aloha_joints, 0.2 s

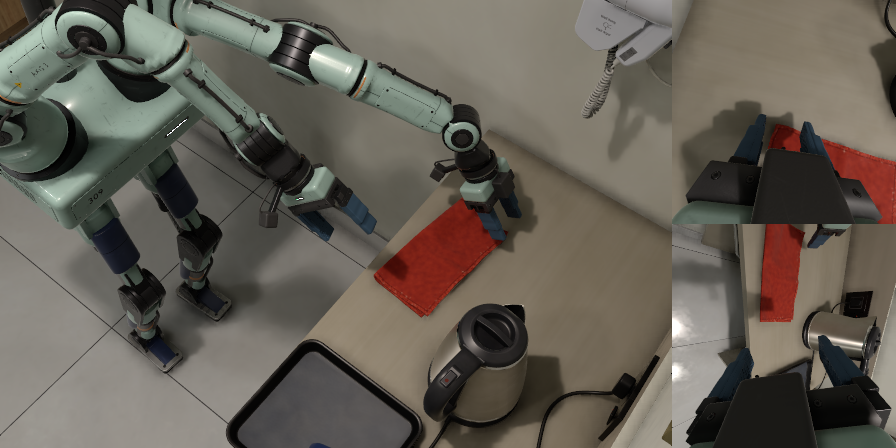R joints -49 51 -26 103 59 -11 -138, 506 87 896, 65 18 -74, 71 20 67, 94. L joints 2 78 -52 35 56 37 -35, 692 333 793, 56 3 -83, 5 -100 0, 50. Torso joints 339. Camera 932 -487 2010, -33 43 -84, 78 62 0
[0.032, 1.366, -0.912, 0.607, 0.972, 0.648, -0.615, 0.53, -0.851, 0.884, -0.449, 1.804, 1.036, -0.184, -2.412, 1.00, 0.339]

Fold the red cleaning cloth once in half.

[-0.059, 1.137, -0.783, 0.995, 1.048, 0.489, -0.909, 0.53, -0.851, 0.884, -0.448, 1.805, 1.036, -0.184, -2.412, 1.00, 0.339]
